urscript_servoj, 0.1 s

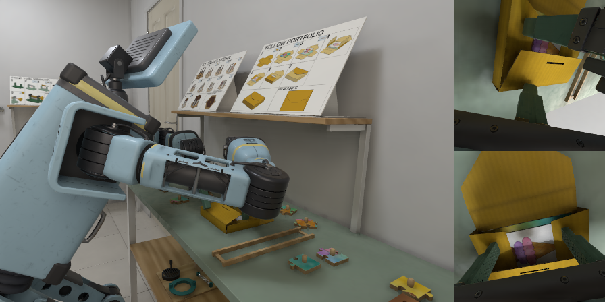R joints 108 39 -74 113 -100 99 -109, 475 -159 29, 1 1 -100, 0 -100 -1, 100. L joints 115 16 -89 114 76 -57 100, 391 -113 46, 0 -58 -82, 0 -82 58, 0. Torso joints 305. Base. Camera -9 -869 355, 52 84 -15, 85 -53 3
servoj([1.8802, 0.6821, -1.2992, 1.9692, -1.7383, 1.7250, -1.8988]) # right
rq_move(24) # right
servoj([2.0028, 0.2796, -1.5545, 1.9948, 1.3275, -0.9991, 1.7404]) # left
rq_move(255) # left
set_torso([0.305])
set_base([0.000, 0.000, 0.0000])

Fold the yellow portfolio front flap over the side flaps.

servoj([1.8681, 0.6833, -1.3073, 1.9636, -1.7441, 1.7152, -1.9079]) # right
servoj([1.9915, 0.2792, -1.5632, 1.9817, 1.3198, -0.9936, 1.7288]) # left
